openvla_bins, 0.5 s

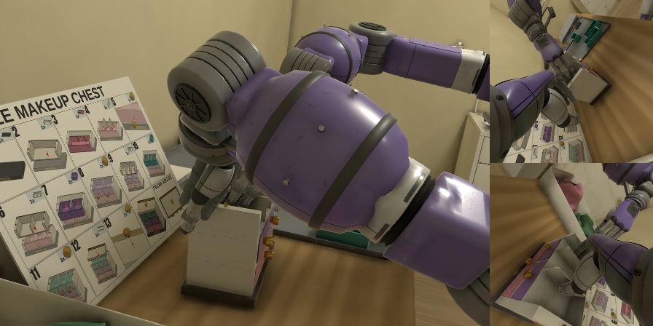R -4 51 762, -48 80 36, -20 31 -93, 54, tips 16 12 124, 21 81 126, 5 81 126, -12 81 121. L -60 65 604, -41 83 39, -29 29 -91, 30, tips 15 -24 125, 21 -69 125, 4 -69 125, -13 -70 122. Base. Camera 426, 9 -94 -32

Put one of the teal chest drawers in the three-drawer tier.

128 128 128 128 128 128 208 128 118 128 128 137 128 128 137 128 128 137 128 128 128 128 128 128 128 81 128 128 128 128 128 128 128 128 128 128 128 128 128 128 128
